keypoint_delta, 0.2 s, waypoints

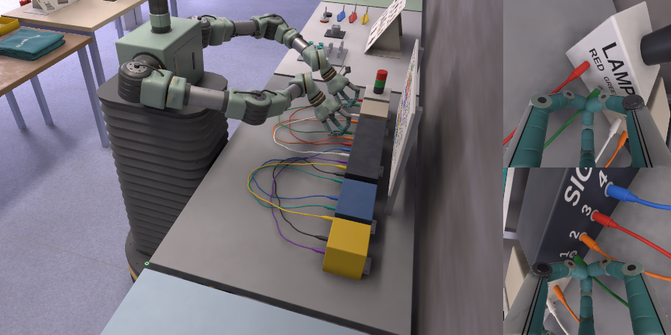R 352 854 1289, 66 71 -23, -67 70 23, 1, tips 0 -7 130, 9 4 133, -9 4 134. L 425 856 1496, 67 71 -22, 68 -70 -22, 2, tips 0 6 129, 9 -4 133, -9 -4 133. Base. Camera 896, 0 62 78, 100 -1 0

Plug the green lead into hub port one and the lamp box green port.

R510499495498504502504497500t500503499i490496493m510496493 L511499495498503502504497500t500497498i489505492m512505492 B500500500
